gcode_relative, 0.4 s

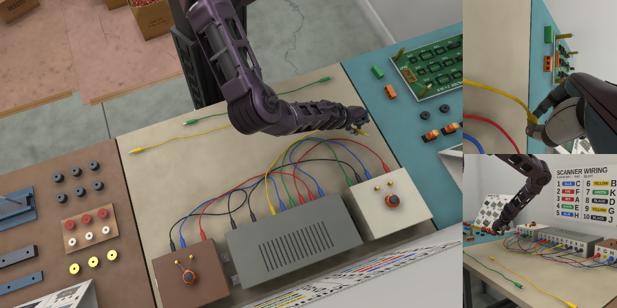R 498 19 61, 60 10 -79, -17 99 0, 2, tips 12 29 104, 14 50 105, 6 37 56, -8 35 50, -18 34 45. Base. Camera 544 -514 965, -28 23 -93, 72 69 -5

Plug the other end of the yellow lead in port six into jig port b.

G91 G1 X25.4 Y-14.7 Z1.3 A0.1 B-0.3 C-12.5 S0.0
M100 (thumb) 1.0 -0.5 0.2
M100 (middle) 0.1 0.1 1.3
M100 (ring) 0.0 -0.1 1.0
M100 (little) -0.4 0.0 1.2
